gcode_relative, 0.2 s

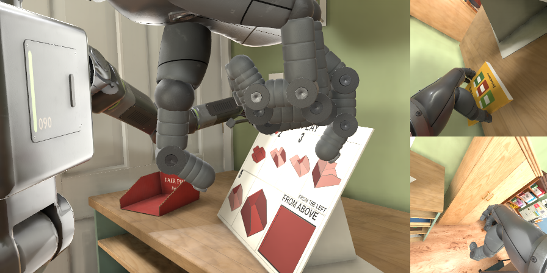R 377 -343 1154, 17 2 -98, 97 17 18, 40, tips 15 9 115, 15 85 116, 6 44 75, -10 40 66, -22 39 60. L 449 637 951, 21 19 -96, -65 76 1, 96, tips 15 8 124, 21 -111 121, 5 -111 122, -12 -107 121, -28 -105 102. Base. Camera 372 -576 1202, -13 98 -13, 99 12 -3

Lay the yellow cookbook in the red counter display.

T1 G91 G1 X-1.2 Y0.5 Z0.5 A0.0 B0.0 C0.0 S39.2
T2 G91 G1 X-31.8 Y10.1 Z11.1 A0.0 B-0.1 C1.6 S88.4
T2 M100 (ring) 0.3 2.6 0.6
